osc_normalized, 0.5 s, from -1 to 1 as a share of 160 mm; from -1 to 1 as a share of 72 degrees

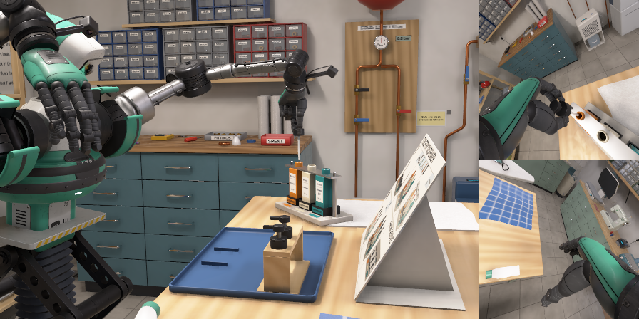R 426 -421 336, 0 0 -100, 91 -43 0, 96, tips 15 -12 123, 21 106 124, 4 106 125, -13 107 122, -28 104 102. L 485 538 246, 0 0 -100, 41 -91 0, 25, tips 15 -26 124, 24 -67 125, 6 -65 125, -10 -43 56, -22 -42 51. Camera 964 -1091 435, -38 91 -16, 93 38 -2

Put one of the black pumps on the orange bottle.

[0.000, 0.000, 0.000, 0.000, 0.000, 0.000, -1.00, 0.000, 0.000, 0.000, 0.000, 0.000, 0.000, 0.000, 0.000, 0.000, 0.000, 0.000, 0.000, 0.000, 0.000, 0.000, -0.004, 0.004, -0.160, 0.000, 0.000, 0.000, 0.78, 0.000, 0.000, 0.000, 0.000, 0.000, 0.000, 0.000, 0.000, 0.000, 0.000, 0.000, 0.000, 0.000, 0.000, 0.000]
